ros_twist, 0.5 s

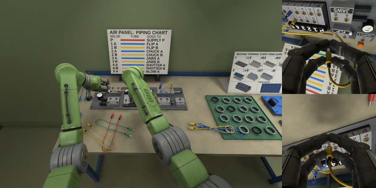R 638 11 130, 24 -9 -97, 35 94 -1, 0, tips 19 -7 146, 18 5 146, -18 13 147, -18 -12 147. L 676 205 220, 55 -32 -77, 16 95 -28, 0, tips 18 7 146, 18 -6 146, -18 -12 147, -18 12 147. Base. Head 0 46. Camera 115 1 741, 70 0 -72, 0 -100 0

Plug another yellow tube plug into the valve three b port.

right_twist: {linear: {x: 0.002, y: 0.012, z: 0.003}, angular: {x: 0.01, y: 0.00, z: -0.11}}
right_gripper: {position: 0.000}
right_thumb: {thumb_x: 0.000, thumb_y: 0.000, thumb_z: 0.000}
right_index: {index_x: 0.000, index_y: 0.000, index_z: 0.000}
right_middle: {middle_x: 0.000, middle_y: 0.000, middle_z: 0.000}
right_ring: {ring_x: 0.000, ring_y: 0.000, ring_z: 0.000}
left_twist: {linear: {x: 0.012, y: 0.073, z: -0.060}, angular: {x: 0.47, y: 0.27, z: -0.18}}
left_gripper: {position: 0.000}
left_thumb: {thumb_x: 0.000, thumb_y: 0.000, thumb_z: 0.000}
left_index: {index_x: 0.000, index_y: 0.000, index_z: 0.000}
left_middle: {middle_x: 0.000, middle_y: 0.000, middle_z: 0.000}
left_ring: {ring_x: 0.000, ring_y: 0.000, ring_z: 0.000}
cmd_vel: {linear: {x: 0.000, y: 0.000}, angular: {z: 0.000}}
head: {pan: 0.00, tilt: 0.00}
